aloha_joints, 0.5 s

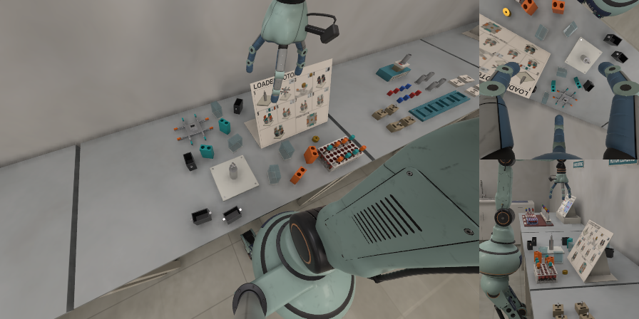R joints 11 -9 96 1 86 -101, 346 -62 413, 0 0 -100, 0 100 0, 134, tips 0 -75 147, 65 37 147, -65 37 147. Torso joints 291. Base. Camera 31 182 665, 45 -21 -87, -42 -91 0
[0.192, -0.152, 1.682, 0.022, 1.494, -1.764, 0.94, 0.000, -0.075, 0.147, 0.065, 0.037, 0.147, -0.065, 0.037, 0.147, 0.291, 0.000, 0.000, 0.000]

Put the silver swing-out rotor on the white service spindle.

[0.008, 0.040, 1.614, 0.001, 1.368, -1.579, 0.69, 0.000, -0.061, 0.146, 0.046, 0.027, 0.147, -0.046, 0.027, 0.147, 0.291, 0.000, 0.000, 0.000]
